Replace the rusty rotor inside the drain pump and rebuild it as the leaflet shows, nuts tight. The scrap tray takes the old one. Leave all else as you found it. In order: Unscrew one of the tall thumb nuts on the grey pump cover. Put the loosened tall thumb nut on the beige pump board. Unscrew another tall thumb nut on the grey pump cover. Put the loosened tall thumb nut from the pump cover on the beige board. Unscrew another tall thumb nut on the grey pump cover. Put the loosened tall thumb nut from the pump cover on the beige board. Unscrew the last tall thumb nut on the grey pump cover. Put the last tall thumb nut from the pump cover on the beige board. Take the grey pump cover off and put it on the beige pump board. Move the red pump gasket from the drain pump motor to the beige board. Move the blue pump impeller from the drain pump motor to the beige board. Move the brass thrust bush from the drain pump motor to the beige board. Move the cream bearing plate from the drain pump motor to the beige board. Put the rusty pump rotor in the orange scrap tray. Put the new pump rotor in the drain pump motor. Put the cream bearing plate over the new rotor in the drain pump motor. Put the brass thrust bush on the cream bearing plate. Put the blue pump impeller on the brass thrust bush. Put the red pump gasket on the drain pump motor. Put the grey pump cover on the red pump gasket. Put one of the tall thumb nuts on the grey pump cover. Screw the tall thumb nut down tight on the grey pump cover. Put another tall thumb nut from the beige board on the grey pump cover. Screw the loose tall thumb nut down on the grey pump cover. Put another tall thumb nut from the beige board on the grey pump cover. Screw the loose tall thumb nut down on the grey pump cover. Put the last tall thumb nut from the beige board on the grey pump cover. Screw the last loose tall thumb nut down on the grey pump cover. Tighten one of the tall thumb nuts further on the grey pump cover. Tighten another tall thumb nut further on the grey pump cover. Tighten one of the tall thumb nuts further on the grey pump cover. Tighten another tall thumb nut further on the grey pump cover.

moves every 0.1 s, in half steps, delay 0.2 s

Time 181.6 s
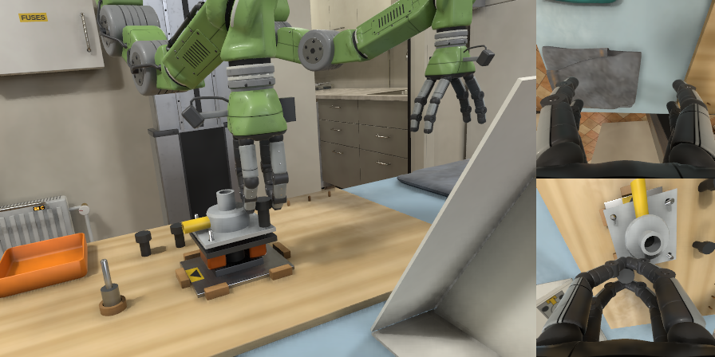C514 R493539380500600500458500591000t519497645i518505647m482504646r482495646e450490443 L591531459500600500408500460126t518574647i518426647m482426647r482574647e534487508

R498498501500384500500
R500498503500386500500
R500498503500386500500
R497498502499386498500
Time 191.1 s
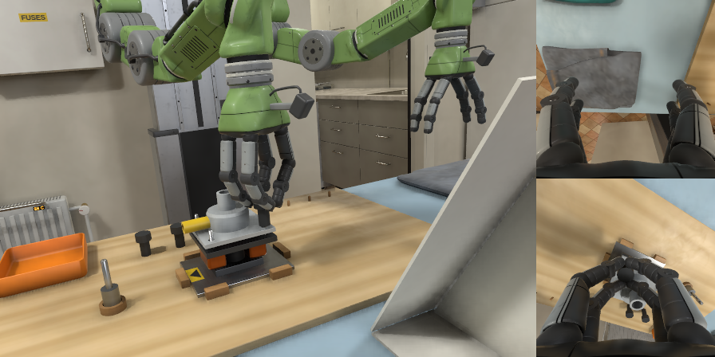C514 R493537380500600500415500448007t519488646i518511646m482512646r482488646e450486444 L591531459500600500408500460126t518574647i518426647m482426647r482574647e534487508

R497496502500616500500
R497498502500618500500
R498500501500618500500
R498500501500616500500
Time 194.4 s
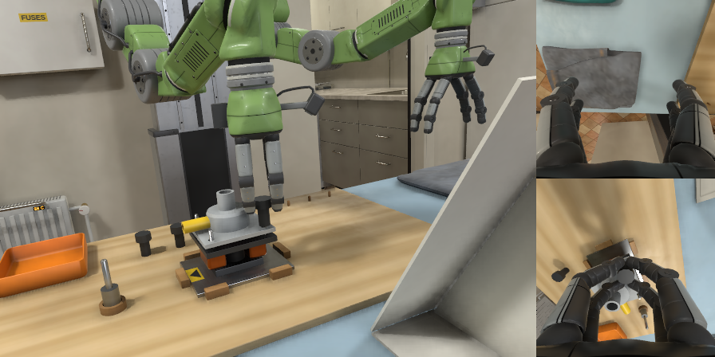C514 R493539380500600500506500400000t519493647i518507647m482509647r482492647e450494443 L591531459500600500408500460126t518574647i518426647m482426647r482574647e534487508

R498498501500424500500t500521488i500469481m500471483r500528483
R497498502500398500500t500526484i500463474m500465476r500535476
R497496502500388500500t499531479i500457465m500459467r500542467
R498498501500386500500t499532476i500454460m500457463r500544463
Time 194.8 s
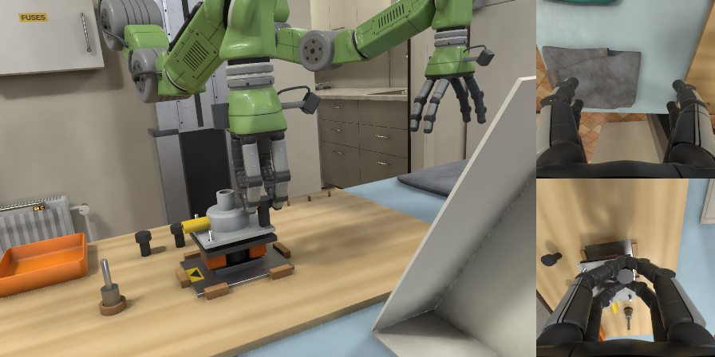C514 R493539380500600500548500413000t519496646i518506647m482505646r482494646e450494443 L591531459500600500408500460126t518574647i518426647m482426647r482574647e534487508

R498498501500386500500t499533474i500452457m500456460r500545460
R497498502500386500500t500533475m500456461
R497498502500386500500i500452458
R498496501500386500500
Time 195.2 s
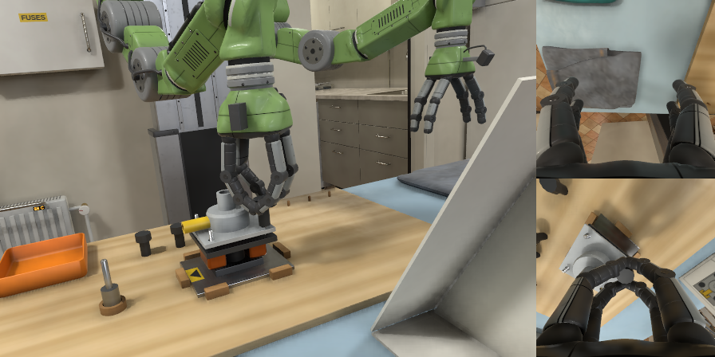C514 R493539380500600500598500480000t518497645i518506647m482504646r482495646e450493443 L591531459500600500408500460126t518574647i518426647m482426647r482574647e534487508

R498496501500384500500
R500496503500384500500
R498496504500386500500
R497498502500386500500
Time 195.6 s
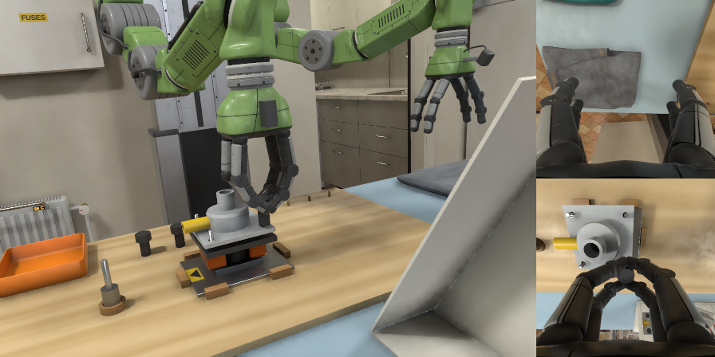C514 R493539380500600500578500563000t519497645i518506647m482504646r482495646e450492443 L591531459500600500408500460126t518574647i518426647m482426647r482574647e534487508

R498498501500386500500
R498498501500386500500
R497498502500386500500
R497498502500386500500
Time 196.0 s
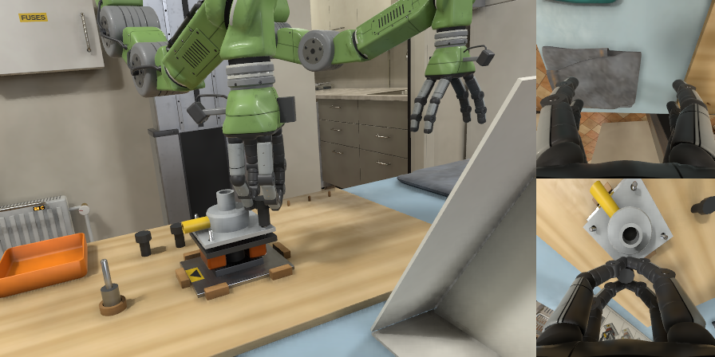C514 R493539380500600500502500600000t519497645i518506647m482504646r482495646e450491443 L591531459500600500408500460126t518574647i518426647m482426647r482574647e534487508

R498498501500384500500
R498498501500384500500
R497498502499386498500
R497498502499386498500
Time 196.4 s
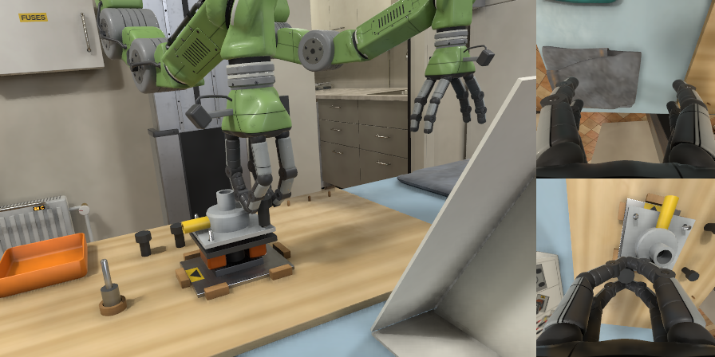C514 R493539380500600500425500566000t519497645i518506647m482504646r482495646e450489443 L591531459500600500408500460126t518574647i518426647m482426647r482574647e534487508

R498498501500386500500
R498498501500386500500
R497498502500386500500
R498498501500386500500
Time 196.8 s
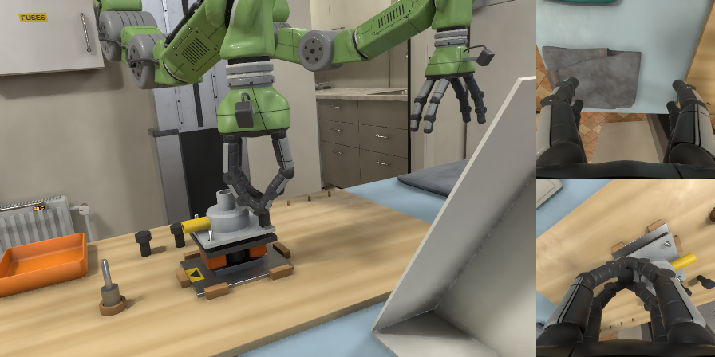C514 R493539380500600500401500485000t519497645i518506647m482504646r482495646e450487444 L591531459500600500408500460126t518574647i518426647m482426647r482574647e534487508

R498498501500386500500
R497498502500392500500
R497498502500434500500
R498498501502478499500
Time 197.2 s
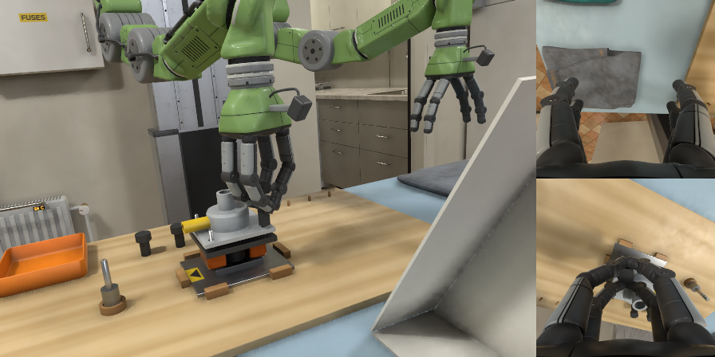C514 R493539380500600500447500415000t519497645i518506647m482504646r482495646e449484444 L591531459500600500408500460126t518574647i518426647m482426647r482574647e534487508

Rt499530478i500454462m500458465r500543465e502516496
Rt499525483i500460470m500464473r500537473
Rt499524485i500462473m500466476r500535476
Rt500523485i500463474m500467476
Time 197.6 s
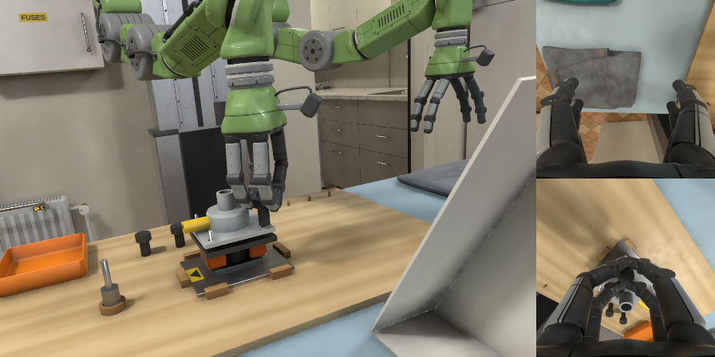C514 R493539380500600501465501406000t519497645i518506647m482504646r482495646e449485444 L591531459500600500408500460126t518574647i518426647m482426647r482574647e534487508

R497498502500508500500t500516490i500471482m500475484r500526484
R497496502500522500500t500502497i500491494m500493495r500508495
R498494501500560500500t500491501i500505499m500507500r500494500
R498490501500596500500t500491501i500508500m500508501r500492501
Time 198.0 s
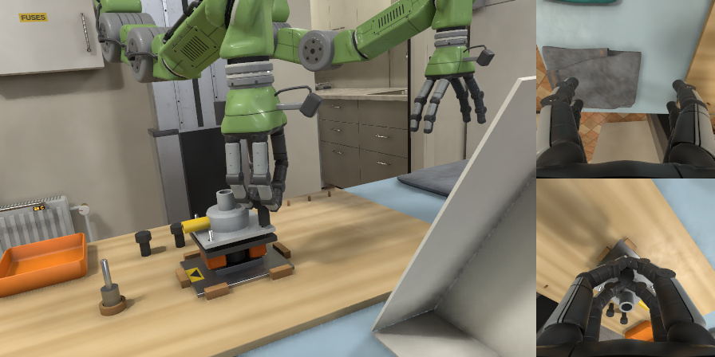C514 R493538380500600501460501408000t519496646i518506647m482505646r482495646e449485444 L591531459500600500408500460126t518574647i518426647m482426647r482574647e534487508

R497488502498612501500m500507501r500493501
R497488502498616501500
R498492501500618500500i500502500
R498498501500616500500
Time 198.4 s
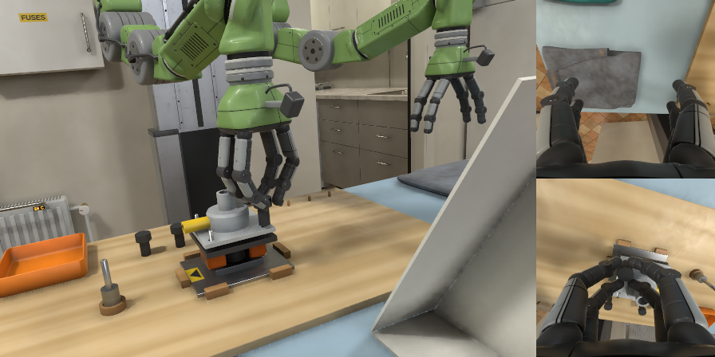C514 R493537380500600500410500457009t519487647i518512647m482512646r482488647e450487444 L591531459500600500408500460126t518574647i518426647m482426647r482574647e534487508

R498500501500616500500
R498498501500618500500
R497498502500618500500
R497498502500616500500
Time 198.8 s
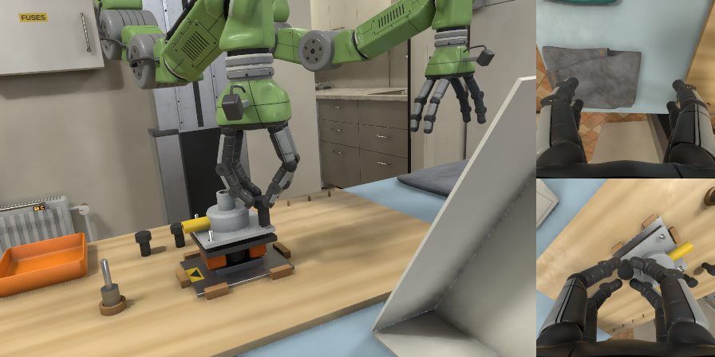C514 R493536380500600500416500554011t519487647i518513647m482513647r482487647e450488443 L591531459500600500408500460126t518574647i518426647m482426647r482574647e534487508

R497500502500616500500
R498498501500618500500
R498498501500618500500
R497498502500616500500
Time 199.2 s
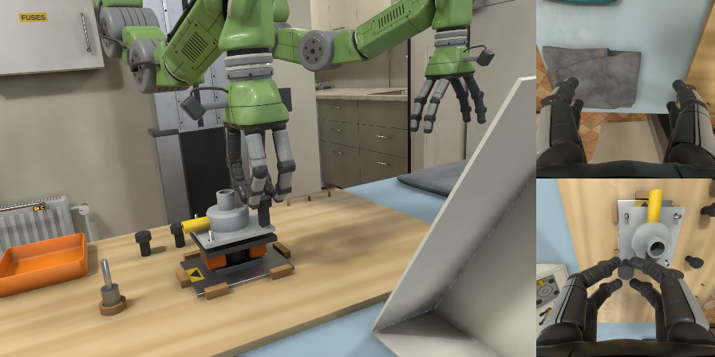C514 R493536380500600500477500597011t519487647i518513647m482513647r482487647e450490443 L591531459500600500408500460126t518574647i518426647m482426647r482574647e534487508

R497498502500616500500
R498498501500616500500
R498500501500616500500
R497498502500618500500
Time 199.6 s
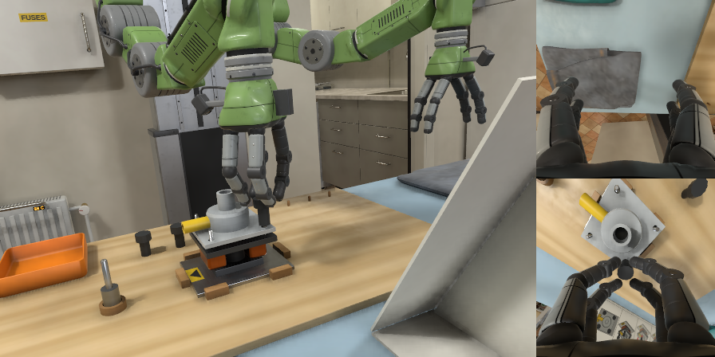C514 R493536380500600500561500579011t519487647i518513647m482513647r482487647e450492442 L591531459500600500408500460126t518574647i518426647m482426647r482574647e534487508

R497498502500618500500
R497498502500618500500
R498498501500616500500
R498498501500616500500
